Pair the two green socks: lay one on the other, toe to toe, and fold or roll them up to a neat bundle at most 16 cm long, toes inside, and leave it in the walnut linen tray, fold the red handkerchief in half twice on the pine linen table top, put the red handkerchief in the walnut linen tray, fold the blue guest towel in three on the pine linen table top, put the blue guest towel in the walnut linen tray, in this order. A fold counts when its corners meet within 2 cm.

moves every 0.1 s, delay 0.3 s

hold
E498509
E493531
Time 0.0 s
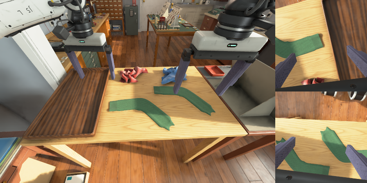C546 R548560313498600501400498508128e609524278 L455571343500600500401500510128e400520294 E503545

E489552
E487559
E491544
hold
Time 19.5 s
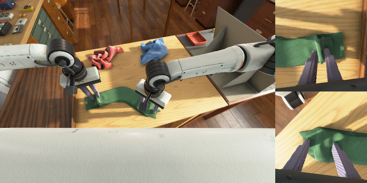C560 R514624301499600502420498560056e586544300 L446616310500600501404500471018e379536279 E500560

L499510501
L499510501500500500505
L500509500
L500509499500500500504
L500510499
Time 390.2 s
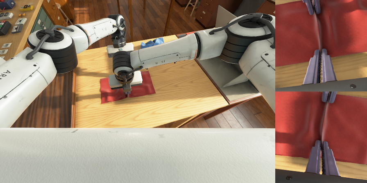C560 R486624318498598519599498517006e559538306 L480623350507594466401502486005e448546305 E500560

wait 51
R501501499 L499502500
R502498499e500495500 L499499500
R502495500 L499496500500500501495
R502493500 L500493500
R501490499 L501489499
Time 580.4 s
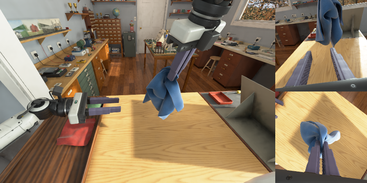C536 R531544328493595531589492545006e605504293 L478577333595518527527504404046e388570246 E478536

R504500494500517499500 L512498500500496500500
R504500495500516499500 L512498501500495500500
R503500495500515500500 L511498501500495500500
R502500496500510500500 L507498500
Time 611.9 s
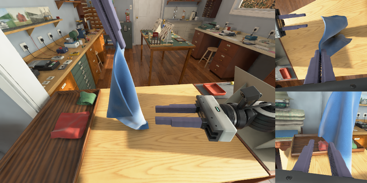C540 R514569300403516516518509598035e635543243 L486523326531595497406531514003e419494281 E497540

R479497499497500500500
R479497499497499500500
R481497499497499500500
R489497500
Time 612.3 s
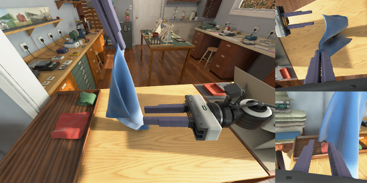C540 R505568300403517514517514598035e632544251 L486524326531595497406531514003e419495282 E497540

hold
hold
hold
hold
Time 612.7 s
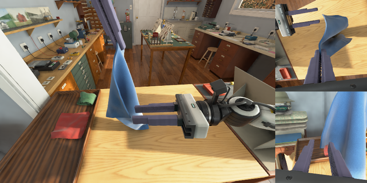C540 R499567299402518513516517597035e629544259 L486524326531595497406531514003e419495282 E497540

hold
hold
hold
hold
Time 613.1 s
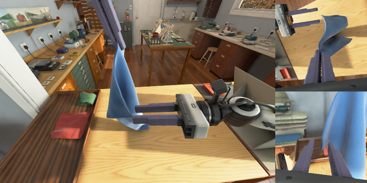C540 R499567299402518513516517597035e629544259 L486524326531595497406531514003e419495282 E497540

hold
R498501502
R495502503
R494503504
R493503504500500500503
R492502503
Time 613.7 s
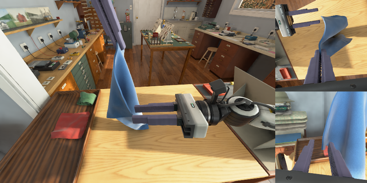C540 R499567300402518513516517597035e629544260 L486524326531595497406531514003e419495282 E497540

R491502502500500500496
R491501502
R491501502500500500490
R492502502
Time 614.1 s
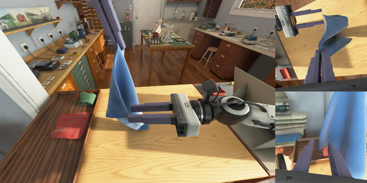C540 R495569301402518513516517597037e627545264 L486524326531595497406531514003e419495282 E497540

R494502501
R497501501
R499500500
hold
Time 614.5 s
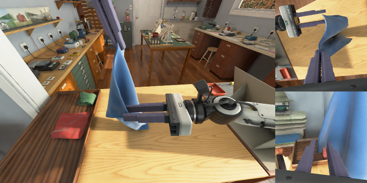C540 R492569302402518512516517597028e624545268 L486524326531595497406531514003e419495282 E497540

hold
hold
hold
R500500500500500500472
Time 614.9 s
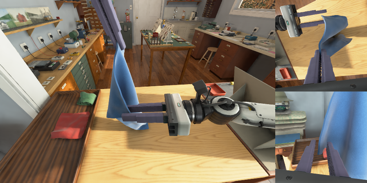C540 R491569302402518513516517597028e624545269 L486524326531595497406531514003e419495282 E497540

hold
hold
hold
hold
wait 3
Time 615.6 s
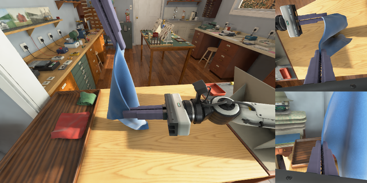C540 R491569302402518513516517597003e624545269 L486524326531595497406531514003e419495282 E497540

hold
hold
hold
hold
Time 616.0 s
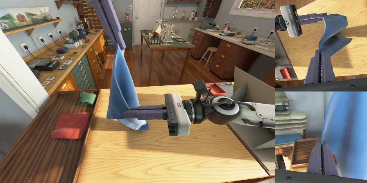C540 R491569302402518513516517597003e624545269 L486524326531595497406531514003e419495282 E497540

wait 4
R503498500501500498500 L498499500499497499500
R507497500502499496500 L496497499499494499500
R508497500502499495500 L495496498498492498500
R509496500502499495500 L495496498498492498500
R510495500502499494500e504476493 L494496498497491498500
R511495500502499493500 L494496498497490498500e492497493
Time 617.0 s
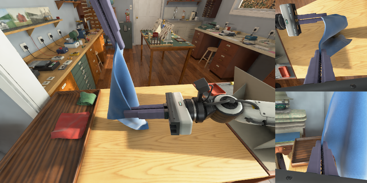C540 R493569302403520512516515598003e624542268 L486523326532595497406532509003e417494281 E497540

R511494499502499493500 L493496498497489498500
R511493500503499494500 L493496498497489498500
R511493501503499493500 L493497497497488497500
R512493502503499493500 L494497497497488497500
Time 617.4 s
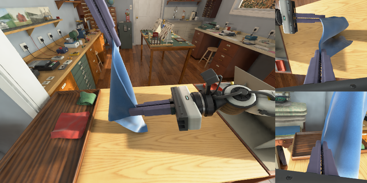C540 R497566302405528512515511598003e626532265 L483521325535594498406535495003e414494279 E497540

R512492502503499492500 L493497496496488497500
R513491502503499492500 L493498496496488498500
R513490502503499492500 L493498496496487498500
R512490502503499492500 L493498496496487497500
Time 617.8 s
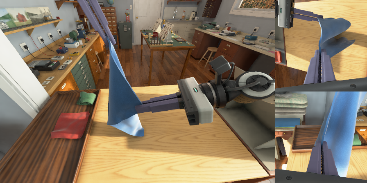C540 R502562303408537512515505599003e627526261 L480520324539592501410538477003e409493276 E497540

R512489502503499492500 L493498495497487497500
R512489502503499492500 L493499495497486497500
R512488503503499492500 L494499495496486497500
R511488503503499492500 L494499495496487497500e489498488
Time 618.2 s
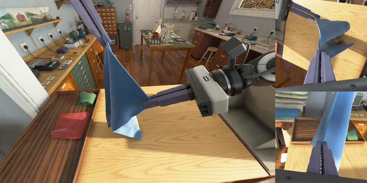C540 R508558304413547512514499599003e627521257 L477519322542591503418539459003e403493273 E497540

R511487503503498492500e497486496 L494500494496487497500
R511487502504498492500 L495500494496486497500
R510487503504499492500 L495500493496486497500
R510486504503499492500 L496501494496487497500
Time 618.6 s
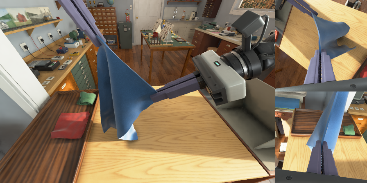C540 R514552305419557514512494599003e627516255 L475518320544589507430540441003e397493268 E497540

R509485505503499492500 L496501494496487497500
R509486504503499492500 L496502494496487497500
R509486504503499492500 L497503493497487498500
R509485504503499492500 L498503493497488498500
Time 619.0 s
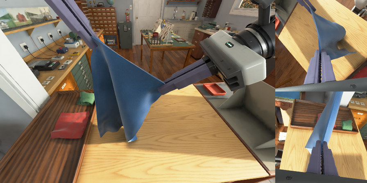C540 R518546306426566515509488599003e625511254 L473519317546588512445539426003e392493264 E497540

R508486504503499493500 L498502493497488497500
R506486504503499493500 L498502494496488497500
R505487503503499493500 L498503494496488498500e495497489
R505488503503499493500 L499503494497489498500
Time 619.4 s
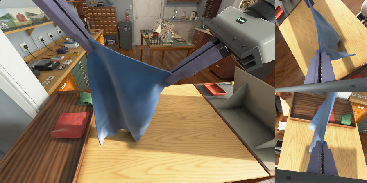C540 R523539308434574517506483598003e622505255 L472520314547587516462536415003e388494259 E497540

R505488504503499494500 L500503494498490498500
R505488504503499494500 L499503494497490498500
R504488504503499494500 L500503495497490498500
R503489503502499494500 L500502495498491498500
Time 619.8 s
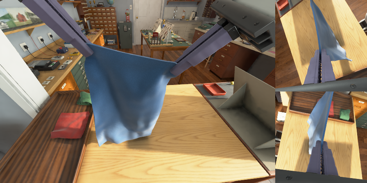C540 R525533309442579519502478598003e619500255 L471521312547586520479533408003e386493255 E497540

R503489503502499495500 L500502495498492498500
R502490502502499496500e494496504 L501502496498492498500
L501502498
R501499501
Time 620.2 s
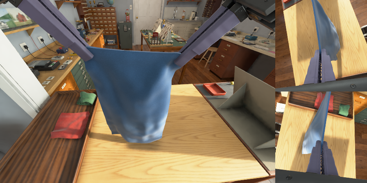C540 R527527311449583521499475597003e615495256 L471522309546585524494530405003e384493252 E497540

hold
hold
hold
hold
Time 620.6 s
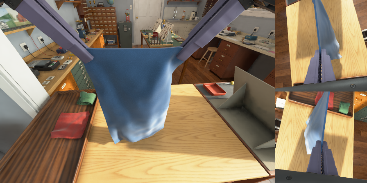C540 R527524312452585522497473596003e613494257 L471523309546585526501528404003e383493250 E497540

hold
hold
hold
hold
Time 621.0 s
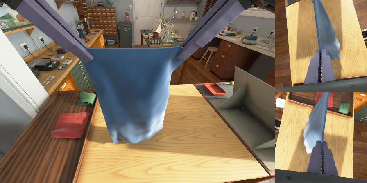C540 R527524312452585522497473596003e613494257 L471523308546585526501528404003e383493250 E497540

hold
hold
hold
hold
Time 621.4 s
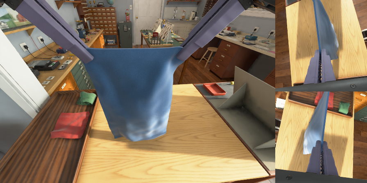C540 R527524312452585522497473596003e613494257 L471523308546585526501528404003e383493250 E497540

hold
hold
hold
hold
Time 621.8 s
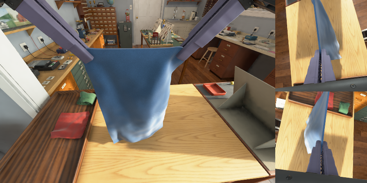C540 R527524312452585522497473596003e613494257 L471523308546585526501528404003e383493250 E497540

hold
hold
hold
hold
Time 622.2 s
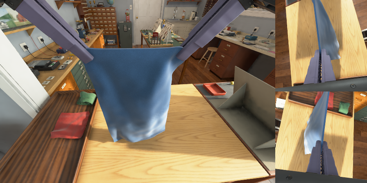C540 R527524312452585522497473596003e613494257 L471523308546585526501528404003e383493250 E497540

hold
hold
hold
hold
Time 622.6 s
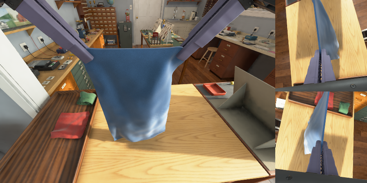C540 R527524312452585522497473596003e613494257 L471523308546585526501528404003e383493250 E497540

hold
hold
hold
hold
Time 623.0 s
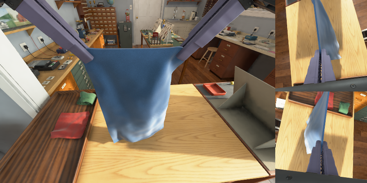C540 R527524312452585522497473596003e613494257 L471523308546585526501528404003e383493250 E497540

hold
hold
hold
hold
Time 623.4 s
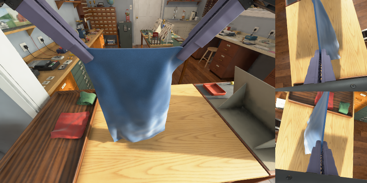C540 R527524312452585522497473596003e613494257 L471523308546585526501528404003e383493250 E497540

R501499493497500499500 L500499493496499500500
R501499486494500499500 L501499485493499500500
R501498480493500499500 L502498479493500499500
R501497477492499500500 L502498476492500499500e499497495
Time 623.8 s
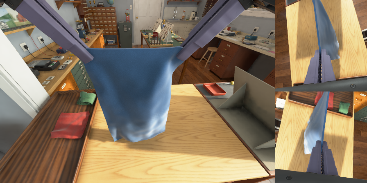C540 R527524312452585522497473596003e613494257 L471523308546585526501528404003e383493250 E497540

R501496474492499500500 L501498474492500500500
R501496472492500499500 L502498473492500500500
R502497471492500499500e503504500 L502497472492500499500
R502496471492500499500 L501496472492500499500
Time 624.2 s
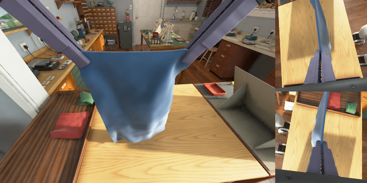C540 R528524304453587513497483598003e614493256 L472522300546587517502518402003e383492249 E497540

R502497473492499500500 L502496474492501500500
R502497475492499500500 L502496475492501500500
R502497479492500500500 L502497478492500499500e500498496
R501497482492500499500 L501497481492500499500
